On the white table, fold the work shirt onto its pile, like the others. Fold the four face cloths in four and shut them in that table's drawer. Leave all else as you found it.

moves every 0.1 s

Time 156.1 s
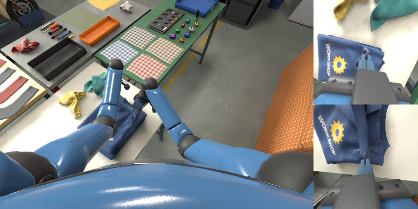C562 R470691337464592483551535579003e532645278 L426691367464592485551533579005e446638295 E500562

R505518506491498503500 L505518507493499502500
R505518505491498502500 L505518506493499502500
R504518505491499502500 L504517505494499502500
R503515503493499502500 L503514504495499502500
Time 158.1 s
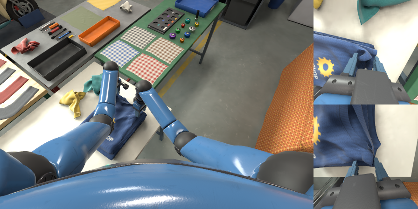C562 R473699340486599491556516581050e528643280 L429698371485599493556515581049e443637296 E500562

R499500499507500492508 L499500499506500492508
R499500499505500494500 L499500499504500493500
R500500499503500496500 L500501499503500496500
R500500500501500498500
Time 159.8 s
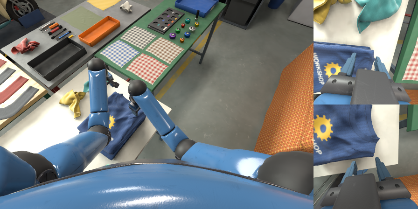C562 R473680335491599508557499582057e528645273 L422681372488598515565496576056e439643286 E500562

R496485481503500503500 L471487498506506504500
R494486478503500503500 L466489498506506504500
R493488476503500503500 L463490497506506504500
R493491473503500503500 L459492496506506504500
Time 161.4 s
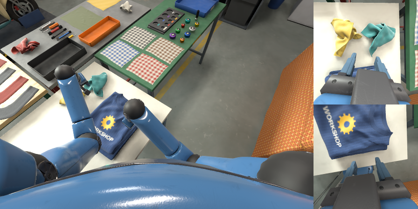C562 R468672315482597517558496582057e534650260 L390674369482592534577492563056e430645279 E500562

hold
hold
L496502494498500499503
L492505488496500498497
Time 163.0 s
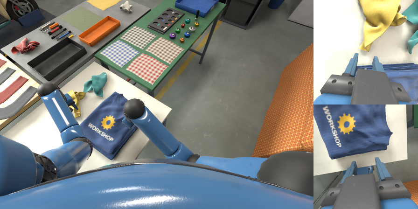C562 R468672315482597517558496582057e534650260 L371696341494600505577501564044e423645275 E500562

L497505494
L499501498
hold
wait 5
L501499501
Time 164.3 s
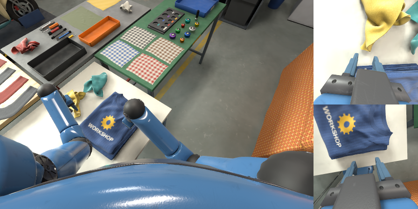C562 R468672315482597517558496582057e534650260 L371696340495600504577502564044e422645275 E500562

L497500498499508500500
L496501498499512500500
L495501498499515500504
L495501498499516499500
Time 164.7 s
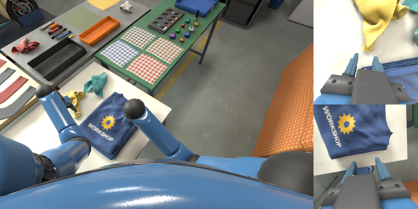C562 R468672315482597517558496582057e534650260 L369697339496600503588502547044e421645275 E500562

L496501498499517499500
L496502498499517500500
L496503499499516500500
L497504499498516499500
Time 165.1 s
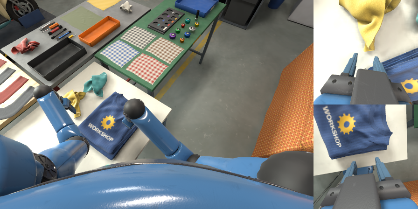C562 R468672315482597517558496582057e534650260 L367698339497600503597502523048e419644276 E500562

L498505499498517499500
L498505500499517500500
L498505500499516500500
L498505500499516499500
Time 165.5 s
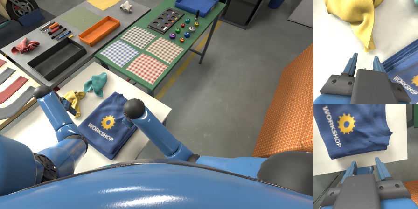C562 R468672315482597517558496582057e534650260 L366701339499600501600501497048e418643277 E500562

L499506500499516499500
L499507500499515500500
L500510500499514500500
L500515501500512500500
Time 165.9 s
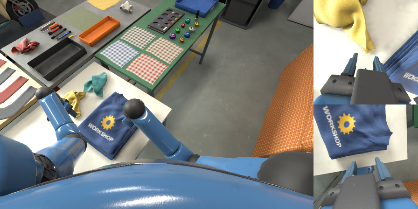C562 R468672315482597517558496582057e534650260 L366704339500600500597500477048e417642278 E500562

L501520502500509500500
L501519502500506500500
L501514502500504500500
L501507501501502500500
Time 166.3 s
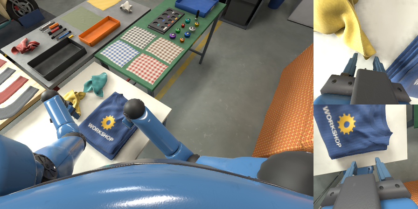C562 R468672315482597517558496582057e534650260 L366712340500600499594500466048e417642279 E500562

hold
L500500499500500500500
hold
hold
L500502500
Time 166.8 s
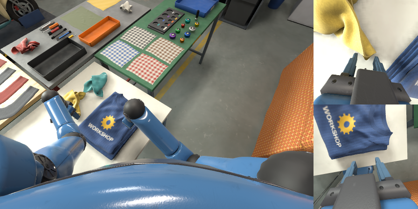C562 R468672315482597517558496582057e534650260 L366712340500600500594500466048e416642279 E500562

L499504500
L499507500
L499509500
L500508500
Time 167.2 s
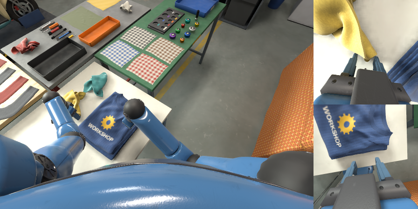C562 R468672315482597517558496582057e534650260 L366715340500600500594500466048e416641280 E500562

L500505500
hold
hold
hold
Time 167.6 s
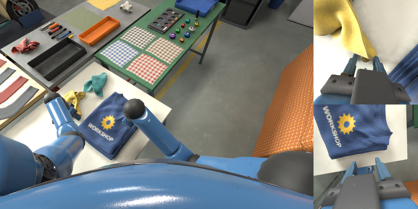C562 R468672315482597517558496582057e534650260 L366717340500600500594500466048e415641280 E500562

hold
L500501500
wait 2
L500500499500500500460
L500501500500500500460
L500501500500500500460
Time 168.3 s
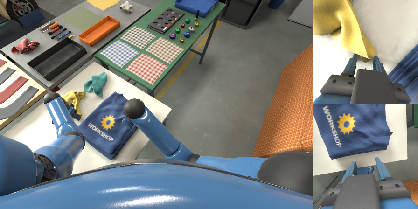C562 R468672315482597517558496582057e534650260 L366717340500600500594500466048e415641280 E500562

hold
L499500500500500501460
hold
L500501500
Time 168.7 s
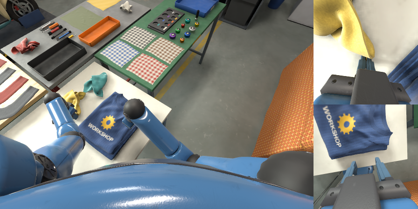C562 R468672315482597517558496582057e534650260 L365717340500600500594500466005e416641280 E500562

hold
hold
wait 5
L501497500
L502493501500500499500
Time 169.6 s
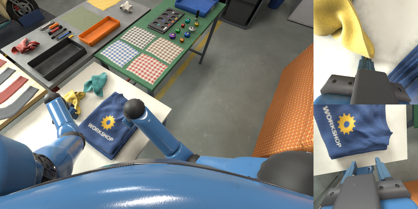C562 R468672315482597517558496582057e534650260 L366717340499600500594500466004e416641280 E500562

L502488502
L501484502501499501500
L501483502
L501483501
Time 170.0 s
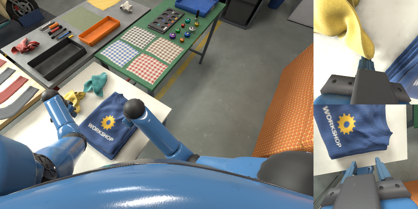C562 R468672315482597517558496582057e534650260 L366710341499600501594501466004e417642279 E500562

L500482502501500501500
L500483502
L500487501
L500490501500500501500
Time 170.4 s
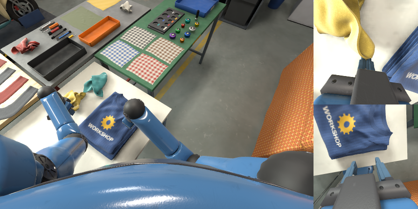C562 R468672315482597517558496582057e534650260 L366704341498600502594502466004e418642278 E500562

L500494501
hold
hold
L500491501502501502500
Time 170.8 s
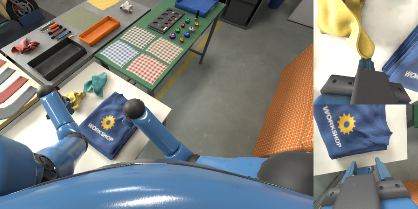C562 R468672315482597517558496582057e534650260 L366702342497600502594503466004e418643278 E500562

L499482503505502504500
L500473505508503506500
L500465507510504508500
L500463507511505509500
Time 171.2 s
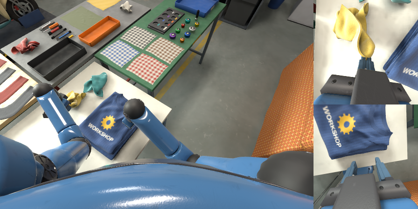C562 R468672315482597517558496582057e534650260 L366690344489598513592516463004e422645274 E500562

L500463507511505509500
L500464506511504509500
L500465506511504509500
L500465506510504510500
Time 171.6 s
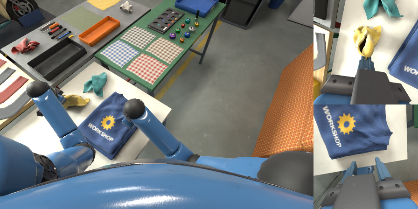C562 R468672315482597517558496582057e534650260 L366676346478593529586532461004e426648269 E500562

L500466505510505510500
L501467504510506510500
L503468503509505510500
L504467502509505510500
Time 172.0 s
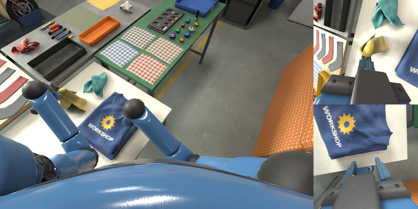C562 R468672315482597517558496582057e534650260 L367659349466582546576553461004e429649266 E500562

L506468500509506510500
L507469500510506510500
L508469499510506511500
L508469498509506511500
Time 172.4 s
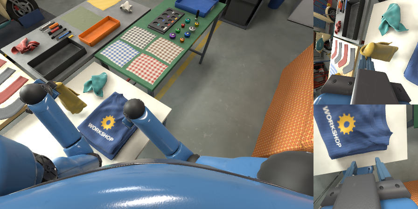C562 R468672315482597517558496582057e534650260 L370645348459568560562569464004e433651261 E500562

L508469498509505510500
L508469499508506511500
L508470498507506511500
L508470497507506511500
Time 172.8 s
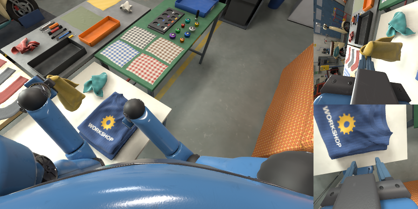C562 R468672315482597517558496582057e534650260 L373631348455554571547582468004e436652257 E500562

L509471497507507512500
L510471497507507512500
L510471496506506512500
L510471495506506512500
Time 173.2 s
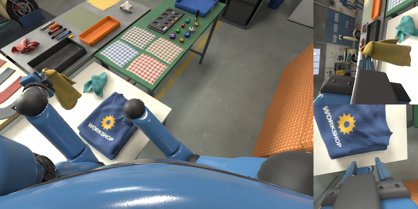C562 R468672315482597517558496582057e534650260 L378618346454538580528592473004e438653254 E500562

L511472495506506512500
L509478496505505510500
L506485497504504507500
L503491499
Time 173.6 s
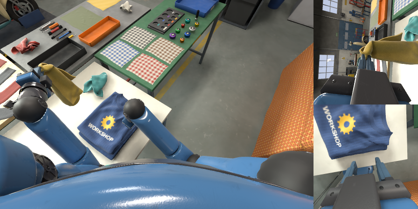C562 R468672315482597517558496582057e534650260 L382608344456525586512597478004e440653251 E500562

L501497500
hold
hold
hold
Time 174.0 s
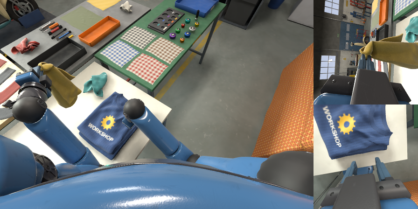C562 R468672315482597517558496582057e534650260 L382608344456525586512597478004e440653251 E500562

hold
hold
hold
hold
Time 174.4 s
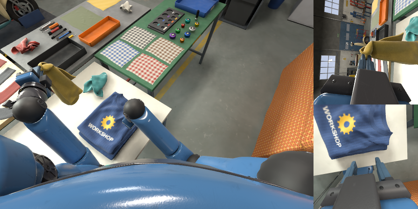C562 R468672315482597517558496582057e534650260 L382608344456525586512597478004e440653251 E500562

hold
hold
hold
hold
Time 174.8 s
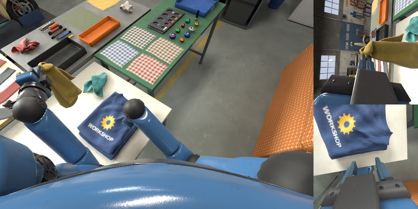C562 R468672315482597517558496582057e534650260 L382608344456525586512597478004e440653251 E500562

hold
hold
hold
hold
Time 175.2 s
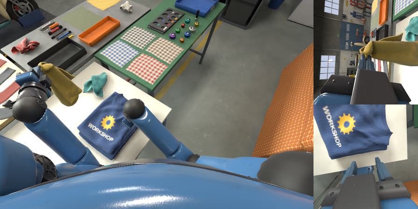C562 R468672315482597517558496582057e534650260 L382608344456525586512597478004e440653251 E500562

hold
hold
hold
hold
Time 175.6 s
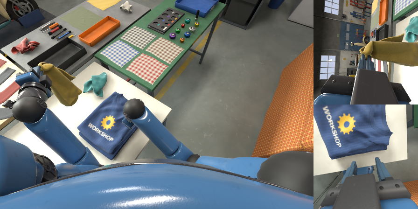C562 R468672315482597517558496582057e534650260 L382608344456525586512597478004e440653251 E500562

hold
hold
hold
hold
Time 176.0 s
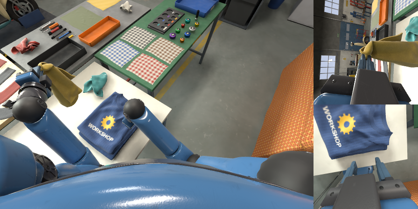C562 R468672315482597517558496582057e534650260 L382608344456525586512597478004e440653251 E500562

hold
hold
hold
hold
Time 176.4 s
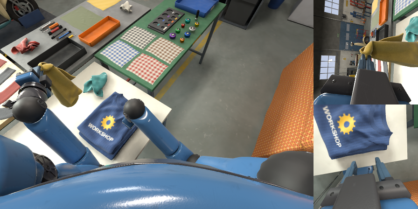C562 R468672315482597517558496582057e534650260 L382608344456525586512597478004e440653251 E500562

hold
hold
hold
hold
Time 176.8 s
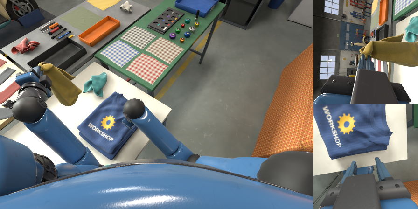C562 R468672315482597517558496582057e534650260 L382608344456525586512597478004e440653251 E500562

hold
hold
hold
hold
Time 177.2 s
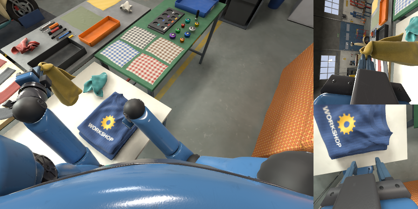C562 R468672315482597517558496582057e534650260 L382608344456525586512597478004e440653251 E500562

hold
hold
hold
hold
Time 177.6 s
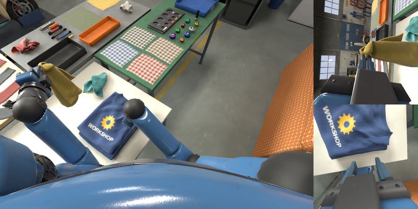C562 R468672315482597517558496582057e534650260 L382608344456525586512597478004e440653251 E500562

hold
hold
B499501504
B495502512
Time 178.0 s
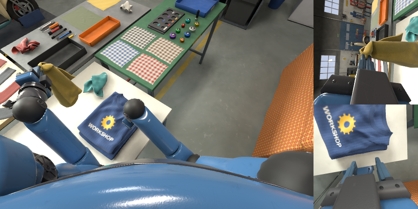C562 R468672315482597517558496582057e534650260 L382608344456525586512597478004e440653251 E500562

B491504522
B488506531
B484508540
B481510549
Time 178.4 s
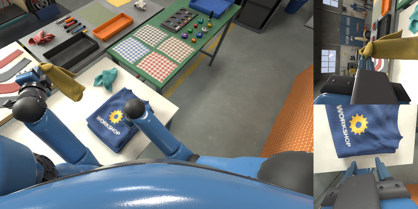C562 R468672314482597517558497582057e534650259 L382608344456525586512597478004e440653251 E500562

B478511556
B475512562
B473512568
B472513573
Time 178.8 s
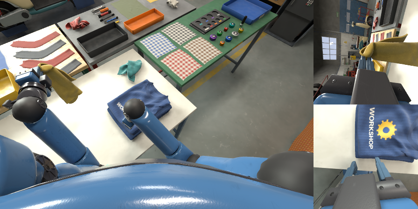C562 R468672314482597517558496582057e534650259 L382608344456525586511597478004e440653250 E500562

B470514576
B469514577
B469514578
B470514578
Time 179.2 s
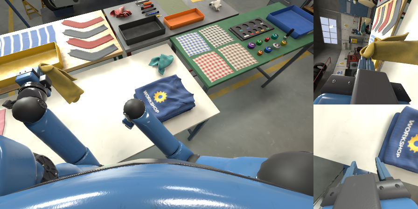C562 R468672315482597517558496582057e535650260 L382608344456525586511597478004e441653251 E500562

B471513575
B471513572
B473512567
B476511562
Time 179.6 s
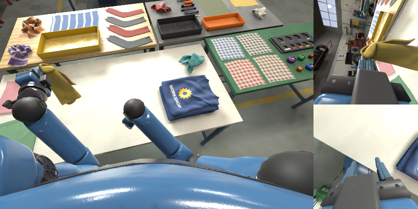C562 R468672315482597517558496582057e535650260 L382608344456524586511597478004e440653251 E500562

B479510555
B482510548
B485508540
B488506530
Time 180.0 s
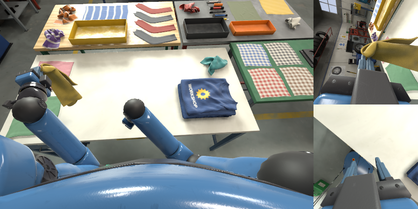C562 R468672315482597517558496582057e535650260 L382608344456524587511597478004e441653251 E500562

B492504521
B496502511
hold
hold
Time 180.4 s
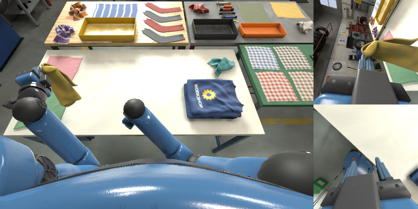C562 R468671315482597517558496582057e535650261 L382608344456524587511597479004e441653252 E500562

hold
hold
hold
hold
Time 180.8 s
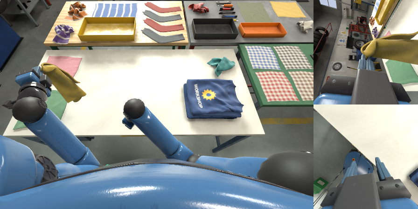C562 R468672315482597517558496582057e534650260 L382608344456524586511597478004e440653251 E500562

hold
hold
hold
hold
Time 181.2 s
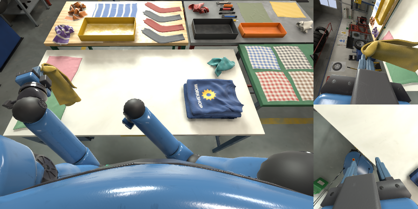C562 R468672315482597517558496582057e534650260 L382608344456524586511597478004e440653251 E500562

hold
hold
hold
hold
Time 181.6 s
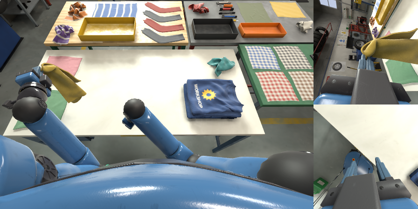C562 R468672315482597517558496582057e534650260 L382608344456524586511597478004e440653251 E500562

hold
hold
R507499502502502502500 L510500506500502500500
R516499504504505504504 L520500514500504500500
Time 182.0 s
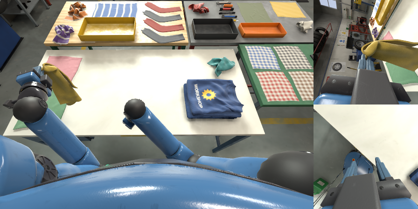C562 R469671315481597518559496581057e536651259 L384608345457524587511597478004e441653251 E500562

R524500507505507506500 L532499521500507500500
R530499509507509508500 L541499526500509500500
R533499510508510508500 L543499527500510500500
R532499510508510508506 L542499525501510500500
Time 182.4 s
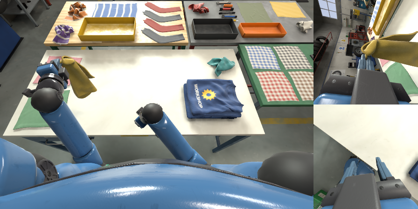C562 R481671319474592530569496572061e547653251 L399608356468525591508597477004e441653254 E500562

R529499510508510508500 L541500523501510500500
R528499510508511508497 L540500521500510500500
R527499510508511508500 L539499517500510499500
R527498511509510508500 L540499514500510499500
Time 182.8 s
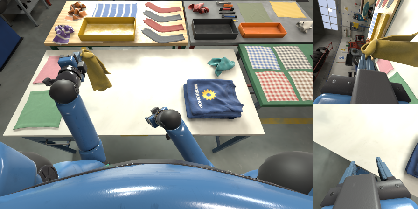C562 R494671324469584545581498559063e558653239 L418608366482524595505597476004e442652257 E500562

R525498511509507509508 L540500510500510500500
R523499510508503509500 L539500507500510500500
R522500509508497508500 L538499505500510500500
R520500509509493508500 L537499504500511500500
